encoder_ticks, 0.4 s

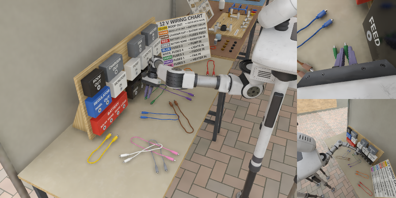R joints -30 98 107 86 101 96 37, 819 -2 40, 7 49 -87, 100 -6 5, 12. Torso joints 655. Base. Camera 145 1166 1051, 39 -69 -61, -88 -46 -4
1711,3166,3264,3024,3196,3137,2468,12,655,0,0,2048

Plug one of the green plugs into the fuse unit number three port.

1704,3202,3245,3092,3198,3125,2543,0,655,0,0,2048
